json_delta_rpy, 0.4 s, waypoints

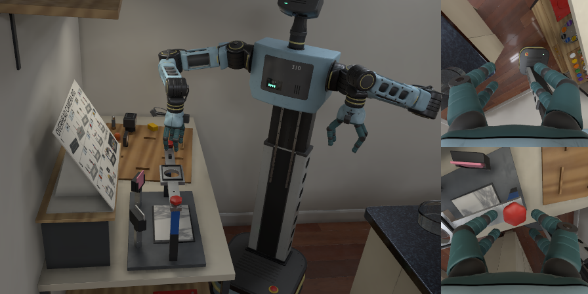R 458 -284 256, 0 0 -100, -95 -31 0, 52, tips 18 -34 131, 19 34 131, -19 34 131, -19 -34 131. L 361 300 400, 0 0 -100, 0 -100 0, 60, tips 19 38 131, 19 -38 131, -19 -37 131, -19 38 131. Base. Camera 1647 449 978, -81 -37 -46, -45 89 9

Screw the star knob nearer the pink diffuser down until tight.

{"right": {"position": {"x": -11.3, "y": -10.7, "z": -0.9}, "rotation": {"roll": 0.0, "pitch": 0.0, "yaw": 49.0}, "grip": 0.46, "thumb": {"thumb_x": 0.0, "thumb_y": 0.2, "thumb_z": 0.0}, "index": {"index_x": 0.0, "index_y": -0.4, "index_z": 0.0}, "middle": {"middle_x": 0.0, "middle_y": 0.3, "middle_z": 0.0}, "ring": {"ring_x": 0.0, "ring_y": 0.5, "ring_z": 0.1}}, "left": {"position": {"x": -0.2, "y": -0.1, "z": 0.1}, "rotation": {"roll": 0.0, "pitch": -0.1, "yaw": 0.0}, "thumb": {"thumb_x": 0.0, "thumb_y": 0.3, "thumb_z": 0.0}, "index": {"index_x": 0.0, "index_y": 0.7, "index_z": -0.5}, "middle": {"middle_x": 0.0, "middle_y": -0.4, "middle_z": 0.0}, "ring": {"ring_x": 0.0, "ring_y": 0.4, "ring_z": 0.0}}, "base": {"forward": 0.2, "left": 0.1, "turn_left": 0.0}}
